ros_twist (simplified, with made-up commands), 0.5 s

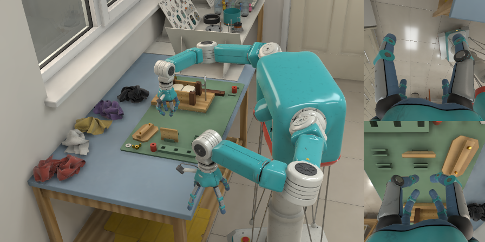R 505 -242 136, 0 0 -100, 40 -92 0, 34, tips 0 -23 123, 24 0 123, 0 24 123, -24 0 123. L 384 397 217, 0 0 -100, 51 -86 0, 126, tips 0 73 123, 73 0 123, 0 -73 123, -73 0 123. Base. Camera 460 1419 1224, -1 -82 -57, -100 5 -6

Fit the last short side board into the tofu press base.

right_twist: {linear: {x: 0.013, y: 0.091, z: -0.024}, angular: {x: 0.00, y: 0.00, z: 0.00}}
right_gripper: {position: 0.035}
right_thumb: {thumb_x: 0.000, thumb_y: 0.000, thumb_z: 0.000}
right_index: {index_x: 0.000, index_y: 0.000, index_z: 0.000}
right_middle: {middle_x: 0.000, middle_y: 0.000, middle_z: 0.000}
right_ring: {ring_x: 0.000, ring_y: 0.000, ring_z: 0.000}
left_twist: {linear: {x: 0.000, y: 0.000, z: 0.000}, angular: {x: 0.00, y: 0.00, z: 0.00}}
left_gripper: {position: 0.126}
left_thumb: {thumb_x: 0.000, thumb_y: 0.000, thumb_z: 0.000}
left_index: {index_x: 0.000, index_y: 0.000, index_z: 0.000}
left_middle: {middle_x: 0.000, middle_y: 0.000, middle_z: 0.000}
left_ring: {ring_x: 0.000, ring_y: 0.000, ring_z: 0.000}
cmd_vel: {linear: {x: 0.000, y: 0.000}, angular: {z: 0.000}}
